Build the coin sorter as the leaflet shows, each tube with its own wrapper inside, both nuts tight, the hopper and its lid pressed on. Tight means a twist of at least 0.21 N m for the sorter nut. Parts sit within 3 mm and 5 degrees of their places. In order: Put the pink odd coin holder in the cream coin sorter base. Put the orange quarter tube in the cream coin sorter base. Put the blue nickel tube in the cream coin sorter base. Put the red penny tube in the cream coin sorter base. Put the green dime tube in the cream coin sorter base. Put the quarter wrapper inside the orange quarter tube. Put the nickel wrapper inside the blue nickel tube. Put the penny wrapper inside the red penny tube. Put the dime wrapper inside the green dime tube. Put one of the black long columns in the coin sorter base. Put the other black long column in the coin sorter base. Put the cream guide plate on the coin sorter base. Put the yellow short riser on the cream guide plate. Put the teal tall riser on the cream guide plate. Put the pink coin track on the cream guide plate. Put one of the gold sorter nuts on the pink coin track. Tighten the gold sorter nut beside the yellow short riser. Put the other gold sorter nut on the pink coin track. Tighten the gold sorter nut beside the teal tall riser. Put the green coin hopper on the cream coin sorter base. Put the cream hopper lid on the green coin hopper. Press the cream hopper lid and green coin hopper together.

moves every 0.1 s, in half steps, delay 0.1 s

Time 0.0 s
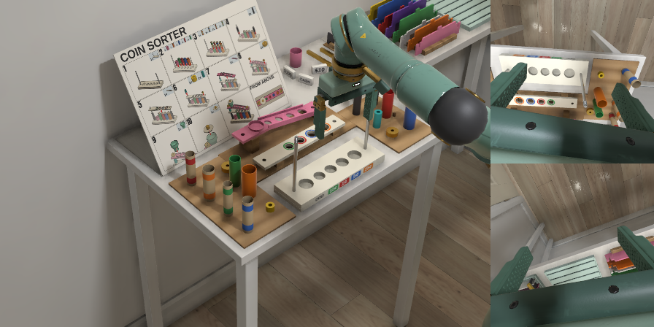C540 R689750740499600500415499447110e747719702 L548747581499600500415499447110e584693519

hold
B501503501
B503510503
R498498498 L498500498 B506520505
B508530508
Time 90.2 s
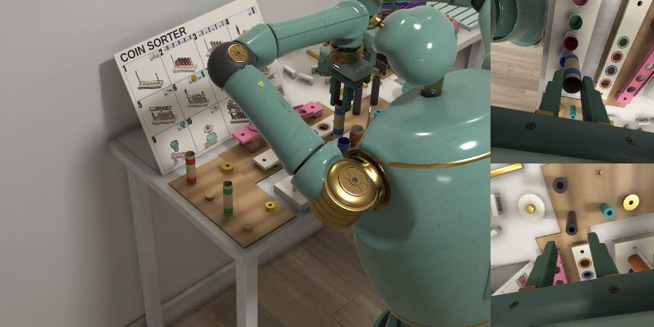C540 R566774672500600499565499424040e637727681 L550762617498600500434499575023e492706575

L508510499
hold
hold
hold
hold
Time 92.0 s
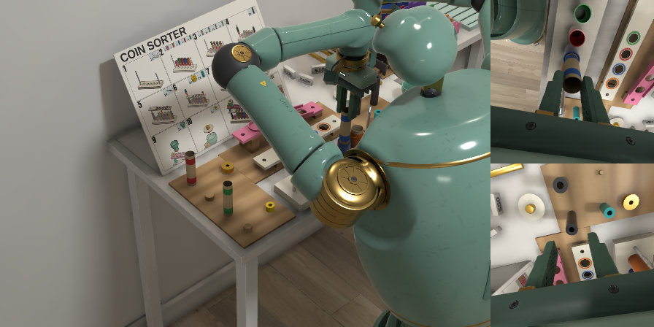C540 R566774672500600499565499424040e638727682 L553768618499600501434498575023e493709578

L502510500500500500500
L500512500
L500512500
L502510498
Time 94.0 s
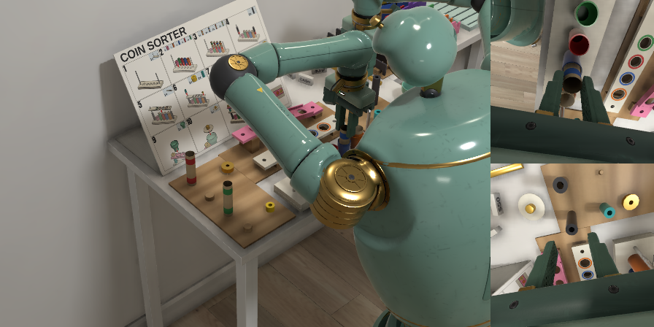C540 R566774672500600499565499424040e638727682 L553780618499600501434498575023e492717581

L502510498
L500510498
L500510498
L502510500
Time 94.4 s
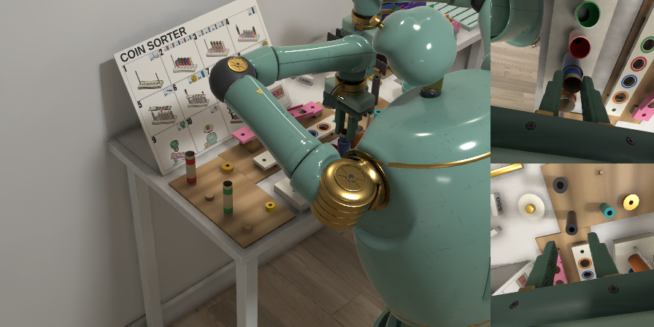C540 R566774672500600499565499424040e638727682 L553783618498600501434498575023e491719582

L502510500
L502510500
L500510498
L500510498
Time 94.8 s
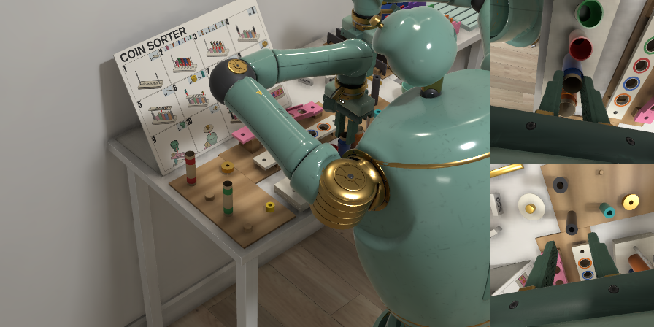C540 R566774672500600499565499424040e638727682 L553785618499600501434498575023e491721582

L500498500
L500498500500500500496
L500498498500500500509
hold
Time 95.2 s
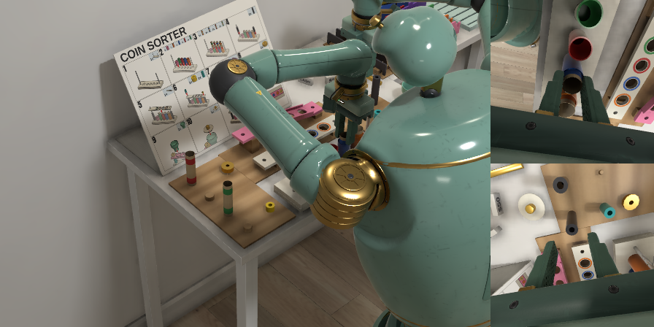C540 R566774672500600499565499424040e637727682 L553785618499600501434498575023e491721582

hold
hold
L502500500500500500515
L502500500500500500513
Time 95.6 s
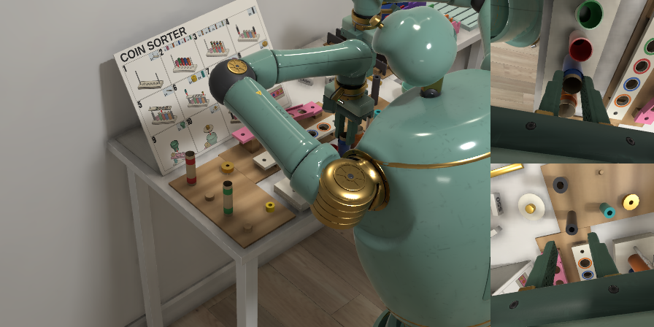C540 R566774672500600499565499424040e637727682 L553785618499600501434498575024e491721582

L500498500
L500490498
L500480498
L502466498
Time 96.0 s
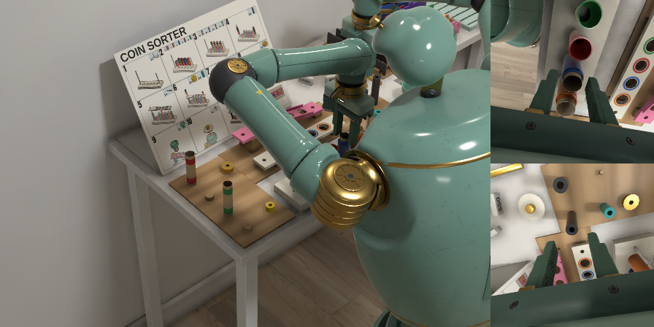C540 R566774672500600499565499424040e638727682 L553784618499600501434498575037e491720582

L502456498
L502462498
L500476498
L500488500
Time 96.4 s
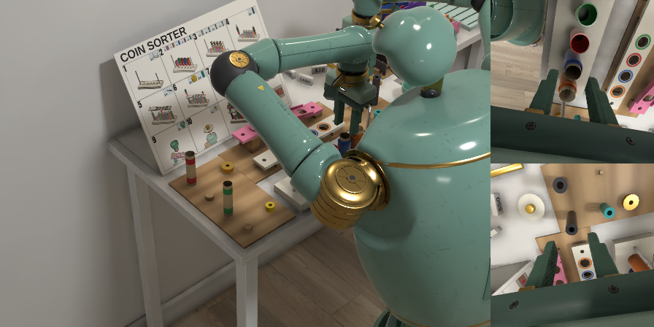C540 R566774672500600499565499424040e638727682 L553776617499600501434498575037e492715580

hold
hold
hold
L492498499
L478498499
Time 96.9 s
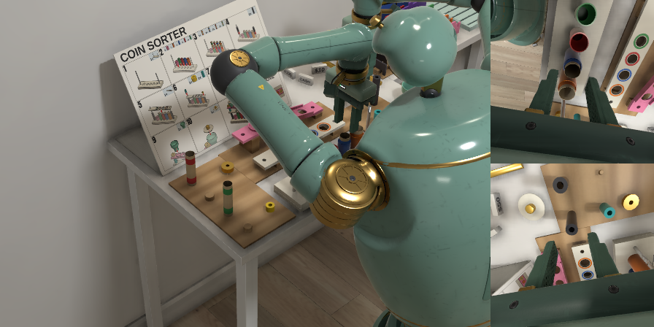C540 R566774672500600499565499424040e637727682 L553775618499600501434498575037e492714580

L459496497
L445496496
L435496497
L433496497
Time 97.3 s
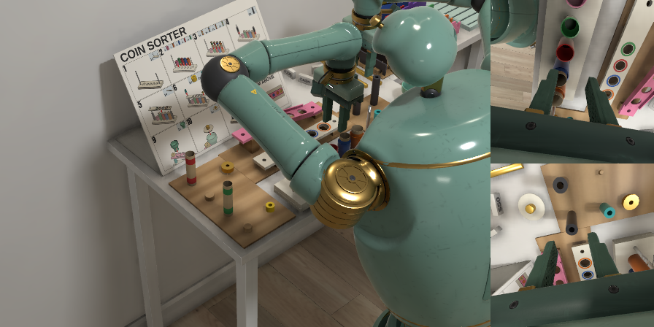C540 R566774672500600499565499424040e638727682 L547774617499600501434498575037e487715575

L431494496
L431494496
L433496496
L435496495498500500500
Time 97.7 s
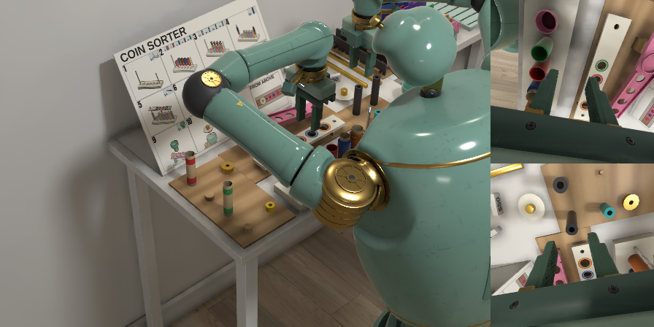C540 R566774672500600499565499424040e638727682 L530773617499600501434498575037e479718566

L433496494
L432496490
L434498485e475520459
L436500483
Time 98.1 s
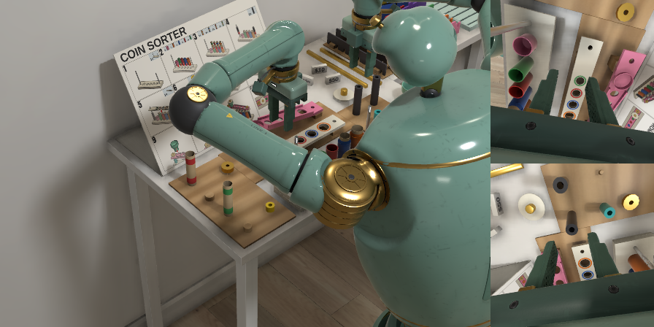C540 R566774672500600499565499424040e638727682 L515773616499600500434499575037e473720557

L434500483
L434500483
L434500483
L433498481
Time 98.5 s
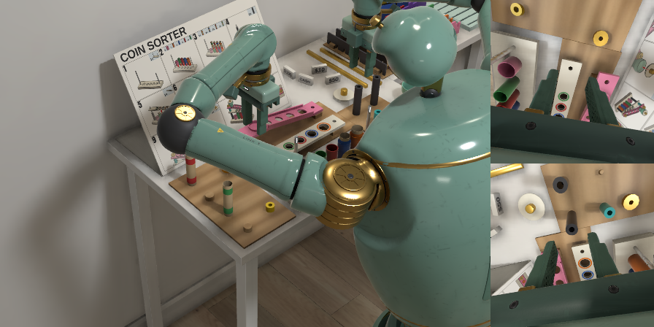C540 R566774672500600499565499424040e638727682 L500773612500600500434499575037e469724548

L435498481
L438500483
L436500483
L434500483
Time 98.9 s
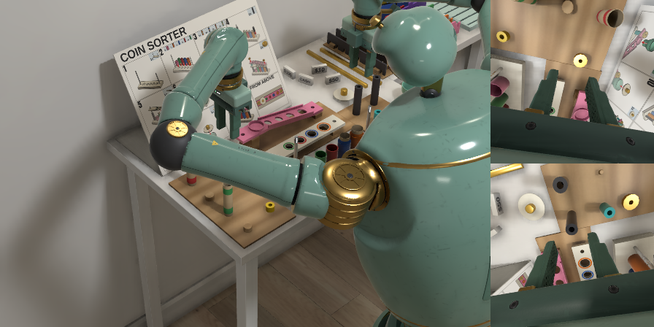C540 R566774672500600499565499424040e638727682 L486773609500600500434499575037e466727540

L436500483
L442504482
L452518487
L465532492
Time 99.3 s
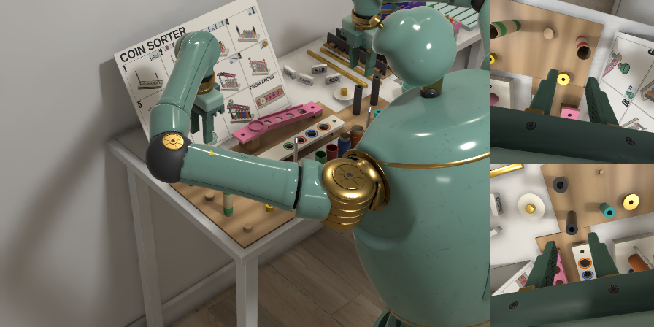C540 R566774672500600499565499424040e638727682 L472774605500600500434499575037e465730535

L481546494
L494552497
L500542498
L502526498
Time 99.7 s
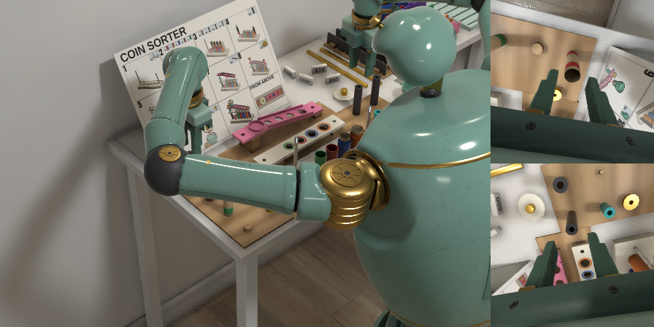C540 R566774672500600499565499424040e638727682 L467783604499600500434499575037e464736533

L502512498
hold
hold
L502498500500500500497
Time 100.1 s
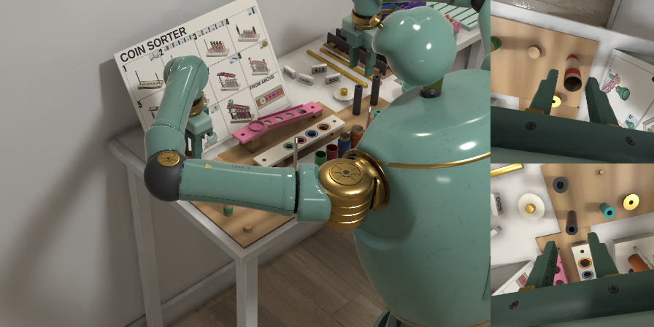C540 R566774672500600499565499424040e638727682 L467787604499600500434499575037e464738532

L502498500500500500496
hold
L500500500500500500497
hold
